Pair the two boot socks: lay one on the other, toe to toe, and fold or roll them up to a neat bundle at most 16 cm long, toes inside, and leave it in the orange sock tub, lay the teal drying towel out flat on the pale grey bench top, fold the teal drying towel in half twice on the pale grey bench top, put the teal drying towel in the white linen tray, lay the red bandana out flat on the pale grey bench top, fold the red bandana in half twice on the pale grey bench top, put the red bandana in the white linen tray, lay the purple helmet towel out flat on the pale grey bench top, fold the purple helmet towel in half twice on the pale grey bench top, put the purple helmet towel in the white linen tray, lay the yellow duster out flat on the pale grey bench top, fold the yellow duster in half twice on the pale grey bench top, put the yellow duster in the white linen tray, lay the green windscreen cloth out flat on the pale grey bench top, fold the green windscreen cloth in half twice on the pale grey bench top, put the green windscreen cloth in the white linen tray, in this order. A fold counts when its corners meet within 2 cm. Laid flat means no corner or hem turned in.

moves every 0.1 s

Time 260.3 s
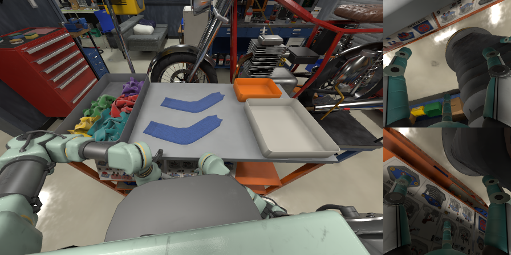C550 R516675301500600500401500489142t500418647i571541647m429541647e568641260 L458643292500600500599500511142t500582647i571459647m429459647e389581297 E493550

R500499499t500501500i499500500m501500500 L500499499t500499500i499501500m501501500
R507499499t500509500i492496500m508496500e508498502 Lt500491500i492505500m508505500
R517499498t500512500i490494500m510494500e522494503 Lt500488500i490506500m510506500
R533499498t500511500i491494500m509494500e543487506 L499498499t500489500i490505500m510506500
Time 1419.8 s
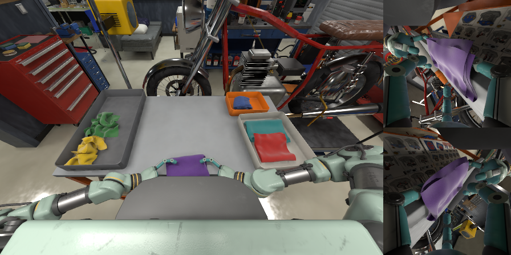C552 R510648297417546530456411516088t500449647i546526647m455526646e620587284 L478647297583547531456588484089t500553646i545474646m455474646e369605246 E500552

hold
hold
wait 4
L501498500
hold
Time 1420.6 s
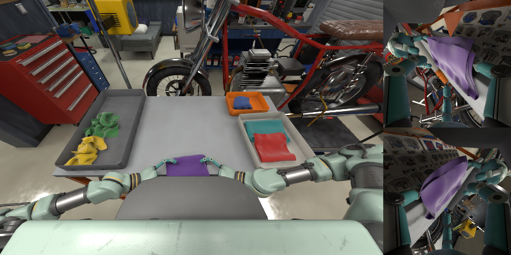C552 R510646297417546530456411516089t500448647i546526647m455526646e620586284 L478646297583547531456588484089t500553646i545474646m455474646e369605246 E500552

hold
hold
R501501499t500504500i497498500m504498500 L498501498t500496500i496503500m504502500
R503503498t500512500i490494500m511494500 L497503497t500488500i490507500m511506500
R505505498t500512500 L495505497t500488500i490506500
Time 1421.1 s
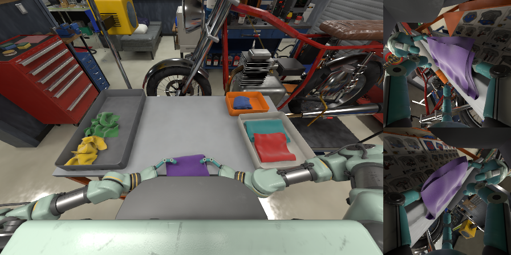C552 R510647297417547530456411516081t500452647i543524647m458524647e621587284 L478646297583547531456588484081t500548646i542476646m458475646e369604246 E500552

R506506497t500512500i490494500m510494500 L495506497t500488500i490506500m510506500
R506506497t500512500i489494500m510494500 L495506497t500488500i490506500m510506500
R505506498t500502500i497499500m502499500 L495505496t500498500i497501500m502502500
Rt500507498i491495497m509495498 L497503497t500494499i491505498m509505498
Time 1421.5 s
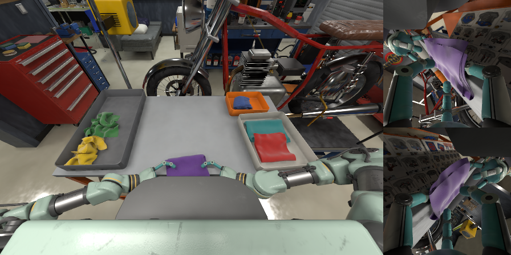C552 R512649296417547530456411516054t500466647i531518647m469518647e622588281 L476648296583547531456588484054t500534646i530483646m469482646e368603245 E500552

Rt500503500i496498500m504498500 Lt500497500i496502500m504502500
Rt500507499i492496498m507496498 Lt500494499i494504499m506504499
Rt500501501i499500501m501500501 Lt500499501i500500501m500500501
Rt500503499i496497499m505497499 Lt500497499i496502499m504503499
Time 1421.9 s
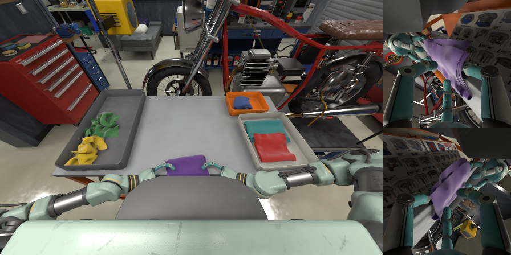C552 R512650296417546530456411516043t500471646i525515646m475515645e622588281 L476649296583547531456588484044t500531646i526485646m474485646e368603245 E500552

Rt500498501i502501501m498501501 Lt500492498i490506497m510506497
Lt500500501i501499501m499499501
R500499498i502501501
Lt500505501
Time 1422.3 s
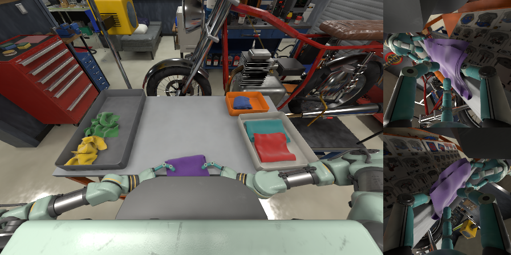C552 R512650296417547530456411516045t500469647i526515646m474515646e622588281 L476649296583547531456588484036t500528646i522487645m478487645e368603245 E500552

Lt500502500
hold
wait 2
R502500498t500507500i495497500m504497500 L498500498t500494500i495503500m505503500
R504501498t500512500i490494500m510494500 L497502496t500490500i493505500m508505500
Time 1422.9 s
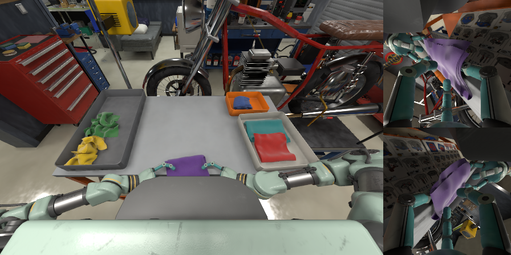C552 R512650296417547530456411516041t500472647i525514647m475514646e622588281 L476649296583547531456588484041t500528647i525486647m475485647e368603245 E500552

R504501498t500508500 Lt500496499i494504498m506504498
Rt500506500i495497500m504498500 Lt500498500i498502500m502502500
R501500499t500502499i498499499 Lt500497500i498501500m502501500
Rt500508497i493496496m507496497 Lt500494499i494503498m507504498
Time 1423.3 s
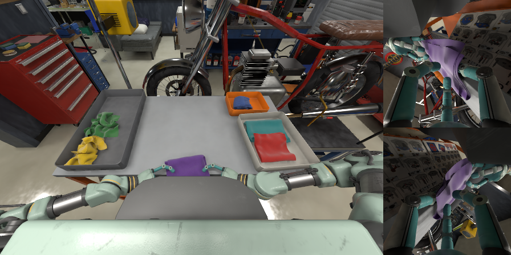C552 R513650296417546530456411516026t500480647i518510647m481511646e623588280 L475650295583547531456588484031t500524646i521489646m480488646e367602245 E500552

Rt500512495i486492493m514492493 Lt500498500i498501500m502501500
Rt500514494i483490491m517490491 Lt500498499i496502499m503502499
Rt500511495i486492492m514492492 Lt500493498i492504497m508504497
R502500498t500510495i489493494m511493494 L499500499t500496501i497501501m503501501
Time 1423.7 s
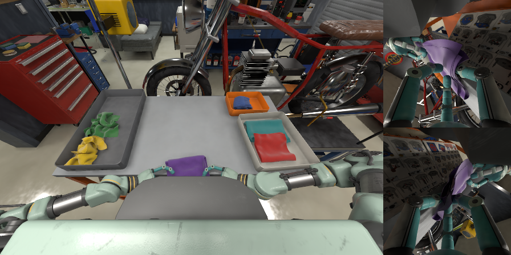C552 R513650296417546530456411516002t500488644i504505641m494506641e623588279 L475650295583547531456588484016t500517645i513492644m487492644e367602245 E500552

R504501497t500511495m509493495 L497502498i499501501
R504502497 L497503498t500498501i500500502m500500502
R503501498i492493495 Lt500496500i498502501m503502501
Rt500512494m509492494 Lt500495500i497502501
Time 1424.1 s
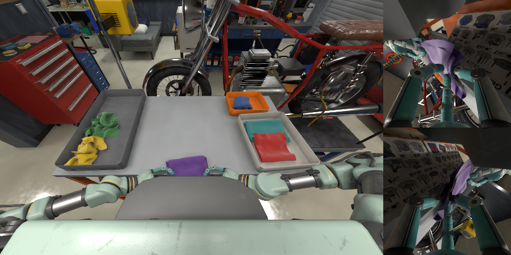C552 R514651295417546530456411516002t500488644i504505641m494506642e624588278 L474651295583547531456588484014t500515646i513492646m487492647e367602245 E500552

Ri491492494 Lt500495500i496502500m504503500
Lt500495500i495503500m505503500
Rt500513494 Lt500494499i495503499m506504499
Rm510492493 Lt500493499i494504499m506505499
Lt500497499i493504499m503503498
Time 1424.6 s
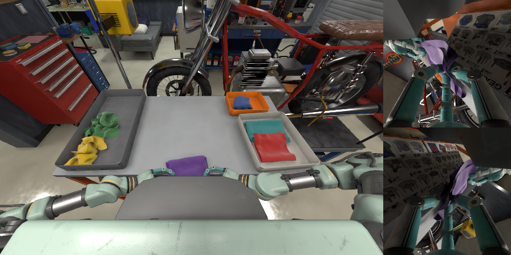C552 R514651295417546530456411516002t500489645i504505642m494506642e624588278 L474651295583547531456588484009t500512649i511493648m490492649e367602245 E500552

Rt500513493i490491493m510491493 Lt500493497i492505496m508507495
Lt500486493i484510490m517512490
Lt500480489i479514484m523516484
Rm511491493 Lt500479488i480514484m523516483
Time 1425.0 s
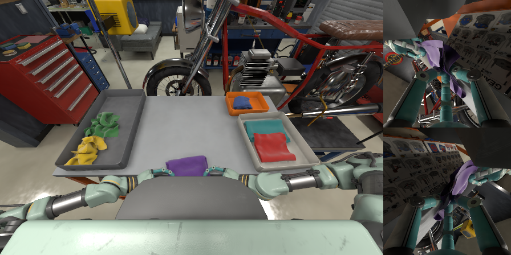C552 R514651295417546530456411516001t500489645i504505642m494506642e624588278 L474651295583547531456588484002t500511648i504494646m495494647e367602245 E500552

Li483514486m520515485
hold
Rt500514493m511491492
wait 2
R500494500497500500500i489491492m511490492 L500495502497503500500
R499489501493499500500 L499490505493505499500
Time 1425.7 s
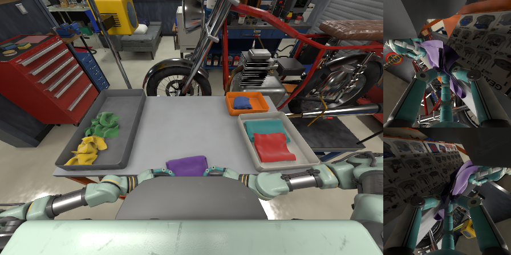C552 R514651295417547529456412516001t500489645i504505642m495506643e624588278 L475650295583547530456588483001t500511648i503494645m495494647e367601246 E500552

R499483502488498499500 L499485509488508499500e493474544
R500480503484498499500 L499483510484509499500
R500477503482499500500 L499480511482508497500
R501475504480501502500 L499478510480506495500
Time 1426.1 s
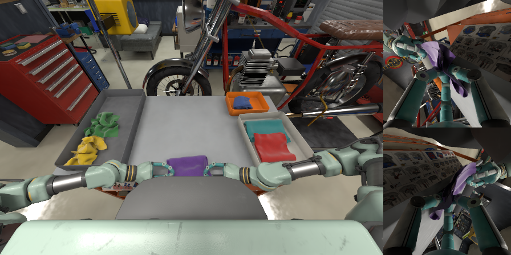C552 R514645296416551521456415529001t500489645i504505642m495506643e623579285 L474646298586549516455586474001t500511648i504494646m496494647e365593259 E500552

R500474504479504503500 L500477509478503493500
R500474505478505504500 L501477508477501492500
R500475505478506504500 L502477507477499492500
R500475506478506504500e499474509 L502478508477498492500
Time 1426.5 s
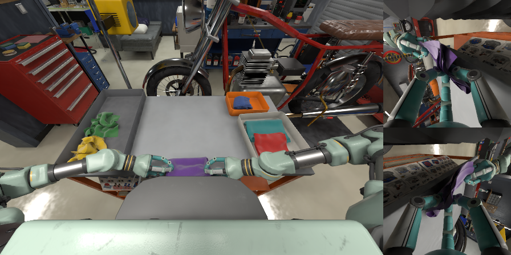C552 R514636298415551511462425554001t500489645i504505642m495506643e623570288 L474638301590544501462579452001t500511648i504494646m496494647e365589265 E500552

R500475507479507504500e499475508 L501478509477497492500
R500475509479507504500e499475507 L501478510477496492500
R500475510479508503500 L501478510477495493500
R499475511479508502500 L501478509477494493500
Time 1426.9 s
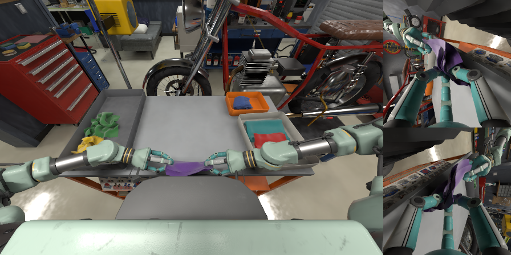C552 R514630300414550507469437571001t500489645i504505642m495506643e623562290 L475633304593537495469568434001t500511648i504494646m496494647e365588267 E500552

R499475511479509502500 L500479508478494494500
R499474511479509502500 L500478509478493494500
R500472512480509502500 L499477509478493495500
R499471513480509502500 L499476510477493495500
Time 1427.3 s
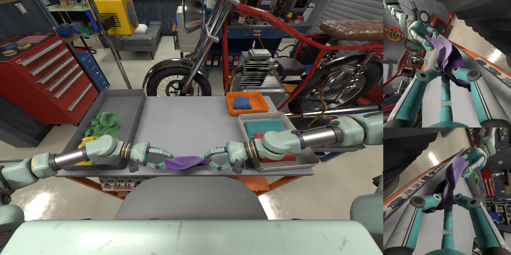C552 R514621304413549504479457588001t500489645i504505642m495506643e623554292 L475625307596529494480548415001t500511648i504494646m496494647e365587269 E500552

R499470515480509501500 L499475511477492496500e499497503
R499470517480510500500 L500473512478491497500e499497502
R500469518481510500500 L501471513478490498500e498497501
R501468519481510499500 L501468514479490499500e498492504
